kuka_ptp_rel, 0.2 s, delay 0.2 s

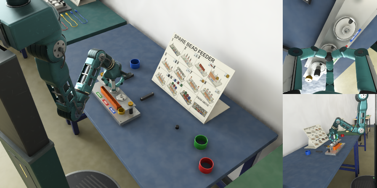R joints -12 -1 128 -18 -90 -158, 399 34 90, 0 0 -100, -96 28 0, 15, tips 0 -18 135, 12 7 135, -14 8 135. Torso joints 721. Base. Camera -346 -779 1078, 55 47 -69, 64 -77 -1

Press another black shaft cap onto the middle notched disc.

PTP_REL {A1 -0.02, A2 0.08, A3 0.20, A4 -0.01, A5 -0.28, A6 -0.07}
GRIP(37.7)
SET_thumb({thumb_x 0.0, thumb_y -11.0, thumb_z 2.0})
SET_index({index_x 11.6, index_y 6.9, index_z 1.0})
SET_middle({middle_x -9.6, middle_y 5.9, middle_z 1.0})
